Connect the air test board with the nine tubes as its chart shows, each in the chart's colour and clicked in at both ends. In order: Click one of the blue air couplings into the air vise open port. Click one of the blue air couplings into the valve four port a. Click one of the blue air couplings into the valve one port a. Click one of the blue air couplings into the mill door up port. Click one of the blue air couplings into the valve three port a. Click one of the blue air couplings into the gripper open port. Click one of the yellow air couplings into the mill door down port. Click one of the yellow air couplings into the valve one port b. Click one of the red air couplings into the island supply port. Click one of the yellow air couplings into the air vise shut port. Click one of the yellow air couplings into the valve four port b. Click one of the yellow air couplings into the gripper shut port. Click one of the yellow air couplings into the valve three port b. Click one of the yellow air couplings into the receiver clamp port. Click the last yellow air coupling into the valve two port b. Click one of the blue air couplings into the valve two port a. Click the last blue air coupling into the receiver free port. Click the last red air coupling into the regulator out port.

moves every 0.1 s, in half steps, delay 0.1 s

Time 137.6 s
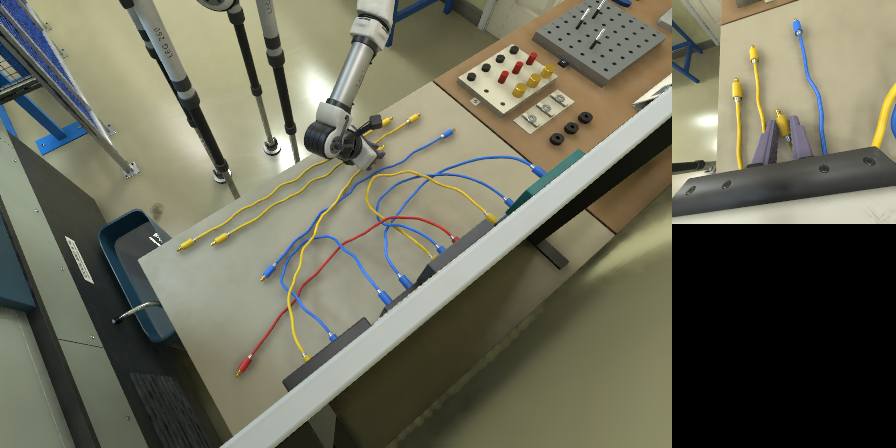C565 R529689391558571540556500417014e525602440

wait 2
R496486485503506502500
R491470467507514505500
R484454445511524505500
R480444430514530508500
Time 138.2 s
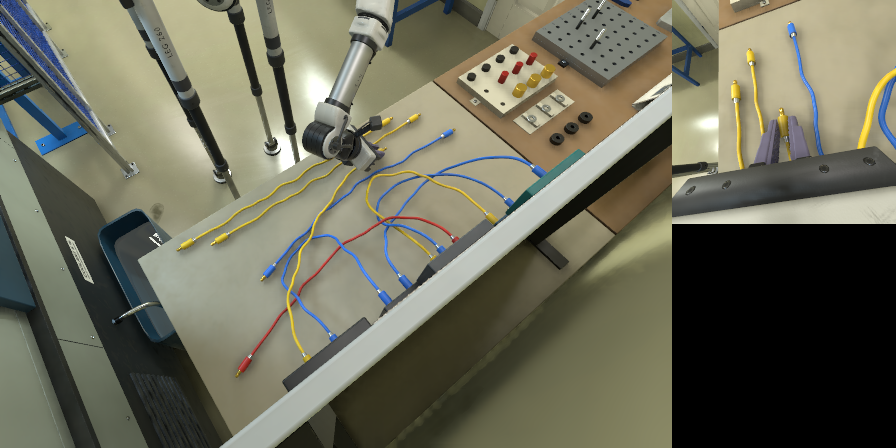C565 R529687388559571539553503415013e524601438

R481436419517534507500
R482432414519534508500
R480436413520534507500
R480442410518534505500
